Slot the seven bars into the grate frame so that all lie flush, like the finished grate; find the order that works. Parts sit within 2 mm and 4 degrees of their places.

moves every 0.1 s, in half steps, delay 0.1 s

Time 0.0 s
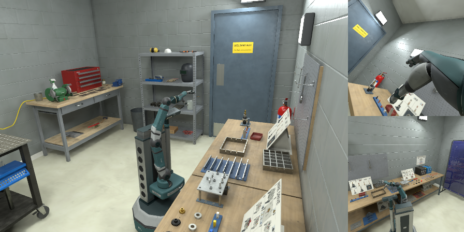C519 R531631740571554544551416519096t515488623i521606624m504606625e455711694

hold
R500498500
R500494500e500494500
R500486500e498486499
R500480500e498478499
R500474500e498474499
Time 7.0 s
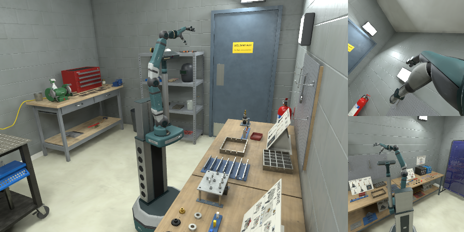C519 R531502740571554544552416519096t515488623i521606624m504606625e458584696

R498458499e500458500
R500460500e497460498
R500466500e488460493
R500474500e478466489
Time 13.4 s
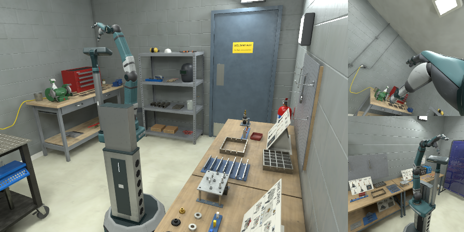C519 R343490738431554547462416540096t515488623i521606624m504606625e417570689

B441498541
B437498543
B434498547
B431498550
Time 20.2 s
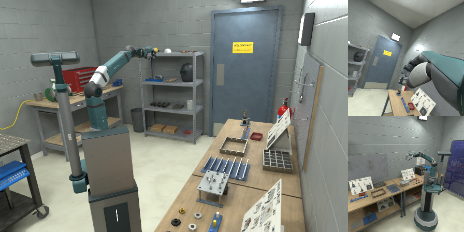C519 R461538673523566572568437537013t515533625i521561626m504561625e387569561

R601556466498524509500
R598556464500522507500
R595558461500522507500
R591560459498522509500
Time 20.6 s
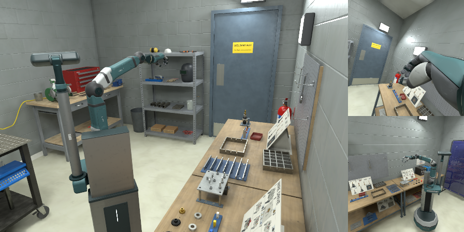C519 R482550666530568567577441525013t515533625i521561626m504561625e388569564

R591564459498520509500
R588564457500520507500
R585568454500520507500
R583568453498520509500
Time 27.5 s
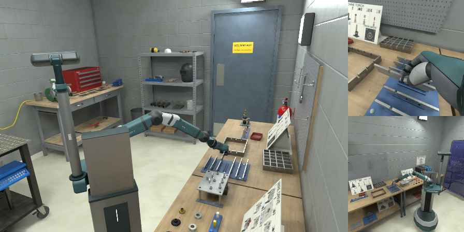C519 R584702624524581553591500459000t515539624i521554625m504555625e468619587

R500498500501500498500
Rt504517494m500495498
R498500503
B500500499
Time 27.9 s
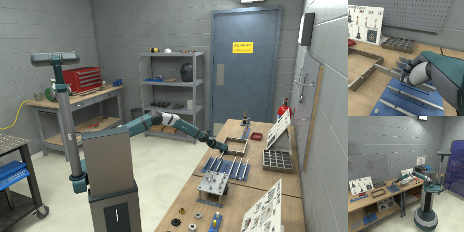C519 R584702625524580554591500459000t515539624i521554625m504555625e468620587

B503500498
B508500495
B514500492
B520500488
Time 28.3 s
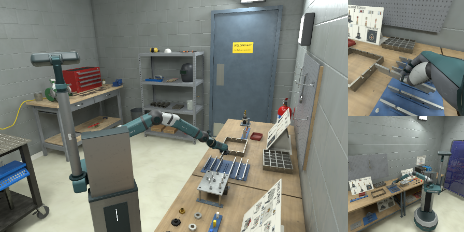C519 R583702626525580554591500458000t515539624i521554625m504554625e468619588

B527500485
B532499481
B537499478
R500498497 B542499477
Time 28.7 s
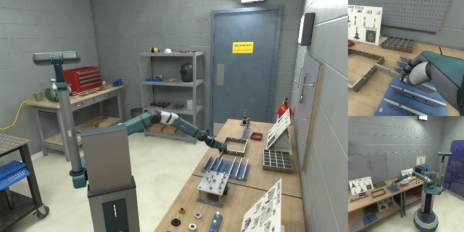C519 R583702628527580553589500455000t515539624i521554625m504554625e465619596

B547499475
B552499471
B556498468
R500498500 B559498466
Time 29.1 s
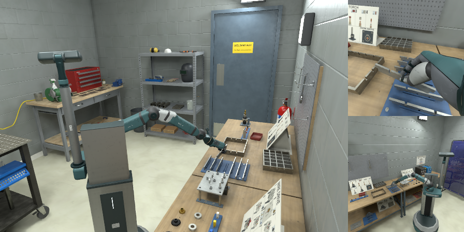C519 R582702632531580551585500448000t515539624i521554625m504554625e462619609

B562498465
B566498464
B569497462
B571497461
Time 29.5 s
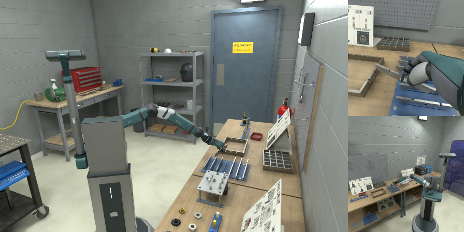C519 R581702638536580547579500439000t515539624i521554625m504554625e460619628

B572497461
B573497460
B574497459
B574497459
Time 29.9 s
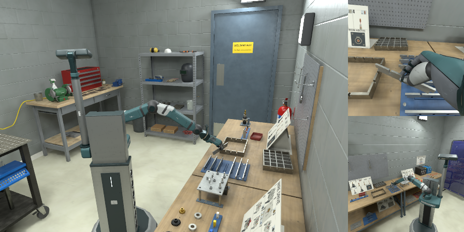C519 R581702644542580542571500430000t515539624i521554625m504554625e459619649

B573497460
B572497460
B571497461
B570497462
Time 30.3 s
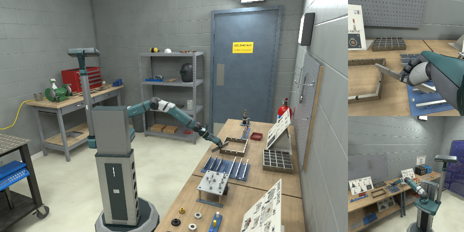C519 R582702651547580537562500421000t515539624i521554625m504554625e462619672

B567498464
B564498465
B561498465
B558498467
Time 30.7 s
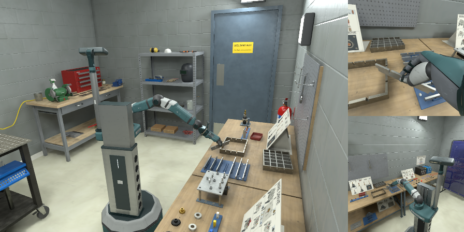C519 R583702658551580531552500415000t515539624i521554625m504554625e466619692

B554498471
B549498473
B544499476
B539499480
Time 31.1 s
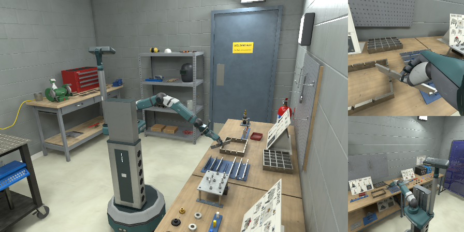C519 R585702663553580526544500410000t515539624i521554625m504554625e472619707

B535499481
B529499483
R499498502 B523499488
B517499492
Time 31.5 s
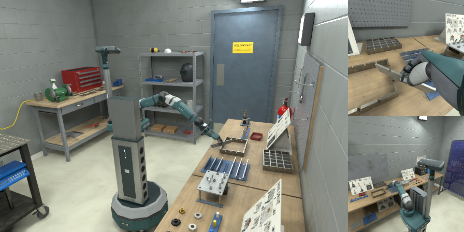C519 R586702666555581523538500408000t515539624i521554625m504554625e476619717

R500498500 B512499494
hold
B503499497
B506499494
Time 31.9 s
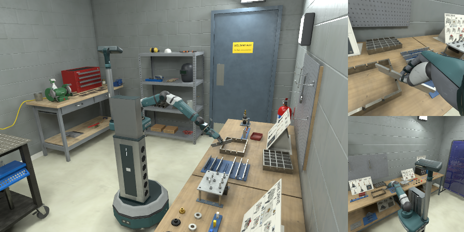C519 R587702668555580522537500407000t515539624i521554625m504554625e478619721

B512499490
B519499489
B525499488
B530499487
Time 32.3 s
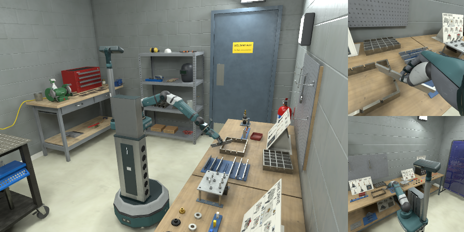C519 R587702667556580520534500406000t515539624i521554625m504554625e479619723

B536499485
B541499482
B546499479
R498498499 B551499476
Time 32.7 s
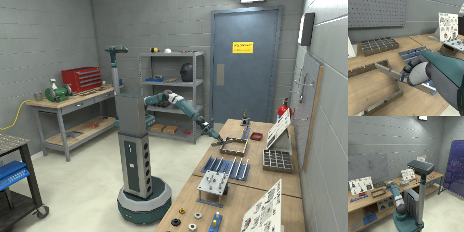C519 R588702669557580517528500404000t515539624i521554625m504554625e484619732

B555499473
Rt505517494i499487495 B559499470
B562499467
B565498464
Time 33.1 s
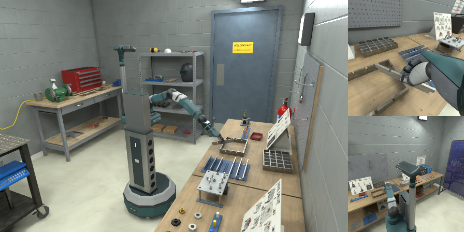C519 R591702674558580512520500402000t515539624i521554626m504554625e493619746

B568498462
B570498462
B572498461
B572498459
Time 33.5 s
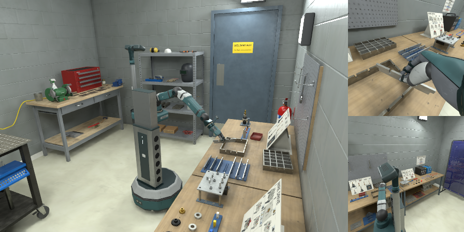C519 R596702679559580505508500400000t516539624i521555626m504554625e507619762

B573498458
B573497458
B573497458
B572498460
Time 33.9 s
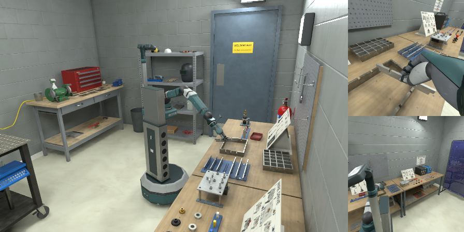C519 R600702684559580497496500400000t516539624i521555626m504554625e522619777

B571498461
B569497459
B567497461
B564498465
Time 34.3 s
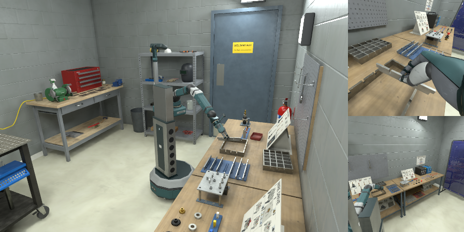C519 R606702688559580490483500401000t516539624i521555626m504554625e540619790

B560498468
B556498468
B552498470
B548499473
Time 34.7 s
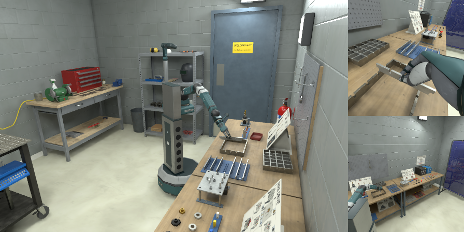C519 R611702691557580484473500404000t516539624i521555626m504554625e556619799

B543499477
B538499479
B532499481
R502498501 B527499485
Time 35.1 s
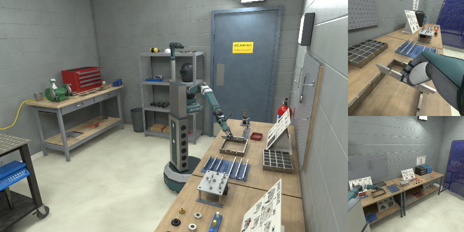C519 R614702692556581480466500406000t516539624i521555626m504554625e568619805

R502498501 B521499489
B515500493
Rt503517494i499486494m501496498 B509500496
hold
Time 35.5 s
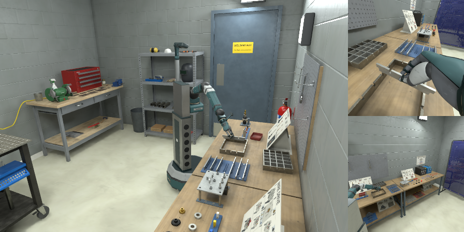C519 R617702693555580478463500407000t516539624i521555626m504554625e574619807

hold
hold
R501510486501496506500 B500500500
R502522471504494511500
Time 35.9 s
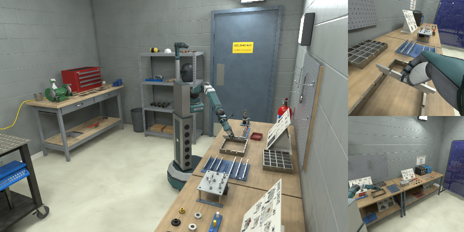C519 R617702694555580478462500407000t515539625i521554626m504554625e575619807

R501530468504494511500
R499528474501494508500
R500522487
R498516496
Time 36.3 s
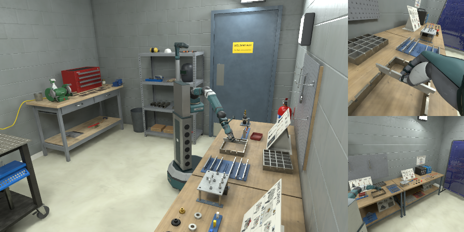C519 R618708688550585483467500405000t515539625i521554626m504554625e576631804

R498506499500500500500
hold
hold
hold
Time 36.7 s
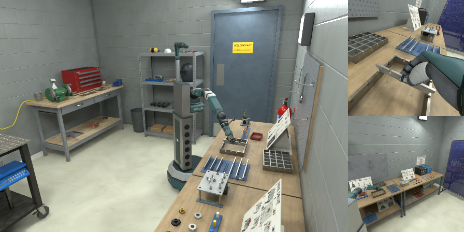C519 R618710687550585483468500405000t515539625i521554626m504554625e576633803

R500500503
hold
R502502501
R502504501
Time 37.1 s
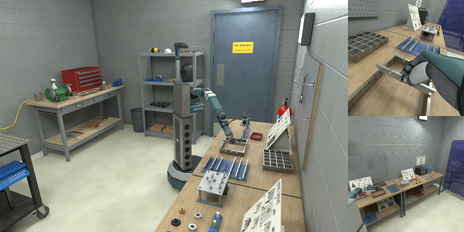C519 R618711687550585483468500405000t515539625i521554626m504554625e576633803

R502506501
R500504500
R500502500
hold
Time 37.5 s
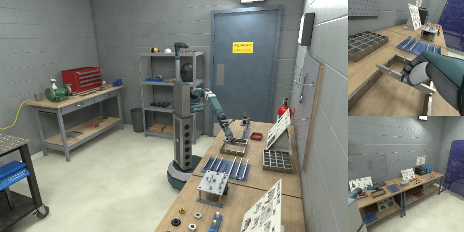C519 R618712687550585483468500405000t515539625i521554626m504554625e576634803

hold
R499498502
R499498502503500500500
hold
R500500500m500497499
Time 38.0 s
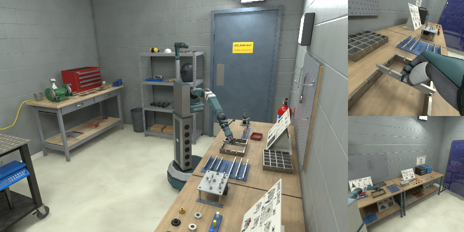C519 R618712687550585484467501405000t515539625i521554626m504554625e576635803

R499504502
R499506502
R499506502
R499506502
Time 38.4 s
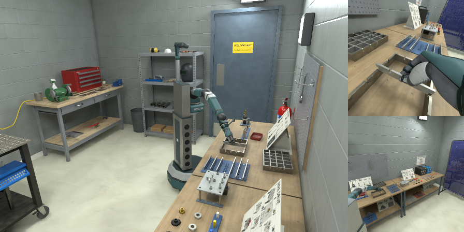C519 R618713688550585484467501405000t515539625i521554626m504554625e576635802

R499504502
R498502503500500500500
R495500504
R495500504
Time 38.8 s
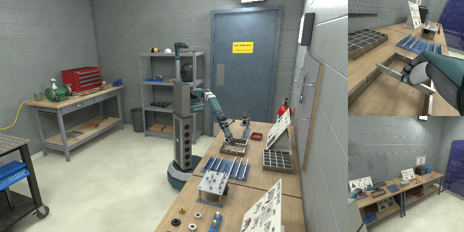C519 R618715688549585484467501405000t515539625i521554626m504554625e576636802

R496504502
R499508502
hold
hold
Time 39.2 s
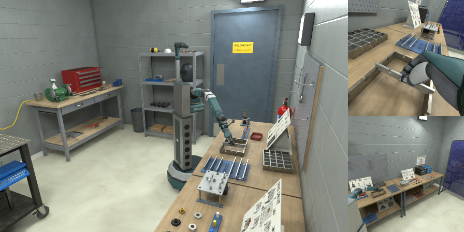C519 R617716688549585484467501406000t516539625i521554626m504554625e576636802

hold
hold
R496496502497500498500
R496496502494502498500
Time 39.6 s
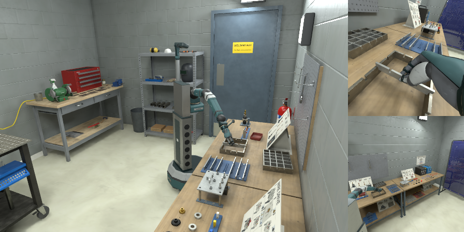C519 R617716688549585484467501406000t516539625i521554626m504554626e576636802

R495496504
R495498504497502498500
R496500502
R496502502498500499500
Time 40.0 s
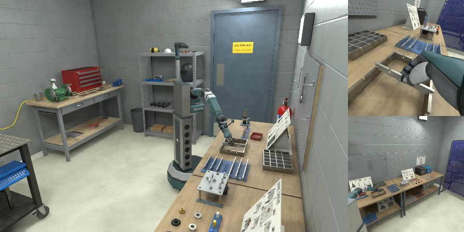C519 R617716688551584480466498406000t516539625i521554626m504554625e576634803

R496504502
R496504502
R496506502
R499506502
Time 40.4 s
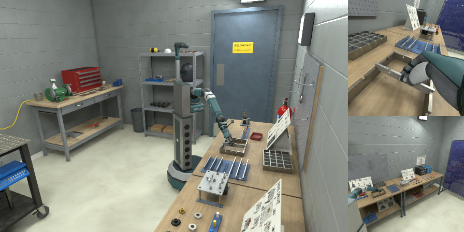C519 R616717688551584480466498406000t517539625i521554626m504554625e576634803

R500506500502498501500
R500508500503498502500t500516494
R503508500505498504500
R503506500
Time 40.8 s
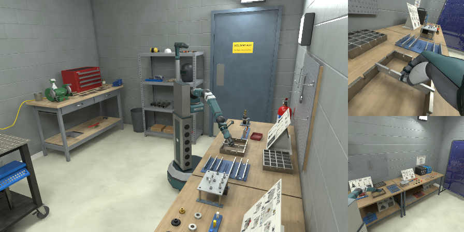C519 R616718688550584481467498406000t517539625i521554626m504554625e576636802

R503500500502498501500
hold
hold
hold
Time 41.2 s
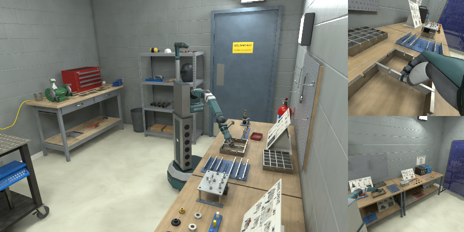C519 R617719688549585483468500405000t517539625i521554626m504554625e576638802

hold
Rt499516494m500497498
R502498501
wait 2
R502500501t500508497i500493497m500498499
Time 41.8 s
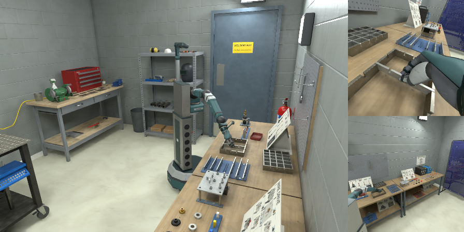C519 R617719688549585483468500405000t516539625i521554626m504554625e576638802

Rt501500500i500499500m500499500
Rt500498500i500502500m500502500
Rt500496500i500504500m500504500
Rt500495500i500507500m500507500
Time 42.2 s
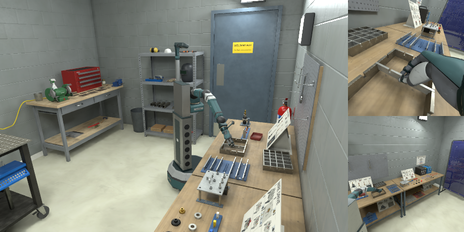C519 R617719688549585483468500405004t516537625i521556626m504555625e576638802

Rt499495499i500506499
Rt499498500i500503500m500503500
hold
Ri500499500
hold
R500492500
